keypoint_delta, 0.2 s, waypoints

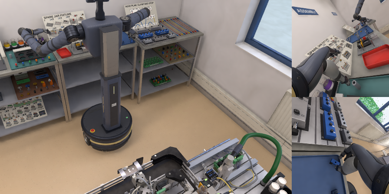R -56 1202 2343, 0 100 0, 100 0 -4, 13, tips 15 27 125, 15 66 126, 6 44 74, -10 40 66, -21 39 59. L -852 1104 2038, 33 86 38, -56 50 -66, 96, tips 15 12 123, 21 -106 124, 4 -106 125, -13 -107 122, -28 -104 102. Base. Camera 1247, 5 65 76, 100 -8 0

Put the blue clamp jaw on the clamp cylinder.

R500504500495500500504500500t500500500i500501500m500500500r500500500l500500500 L500500500 B500500500
